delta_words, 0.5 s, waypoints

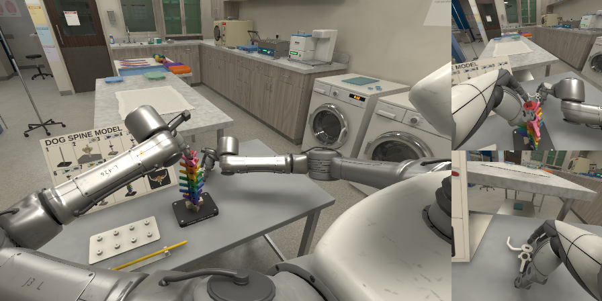R -106 609 831, -42 91 -7, -15 0 99, 56, tips 11 1 134, 16 101 136, 7 47 80, -11 43 71. L -126 379 624, 45 86 26, 45 3 -89, 9, tips 16 -32 134, 17 -69 135, 7 -47 75, -11 -44 66. Base. Camera 1394, 0 51 86, 100 0 0

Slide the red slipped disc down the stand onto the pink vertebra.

R down 4 away 1 tipaway 0 close 4t501504500i500496500m500500500r500500500 L near 1 close 3t500498500i500501500m500500500r500500500 B500500500
